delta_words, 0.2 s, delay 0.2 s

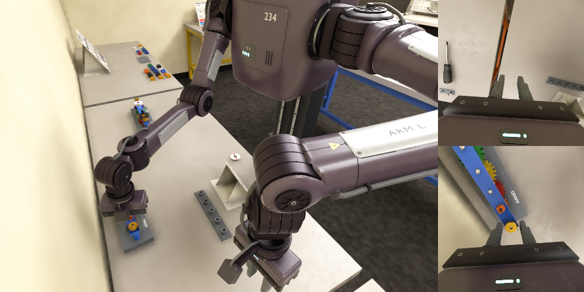R -249 612 433, 1 100 1, 100 -1 10, 38. L 79 488 226, 0 100 0, -60 0 80, 28. Base. Camera 699, 0 60 80, 100 0 0

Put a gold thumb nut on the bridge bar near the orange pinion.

R right 0 ccw 7 L right 0 tipaway 0 B500500500
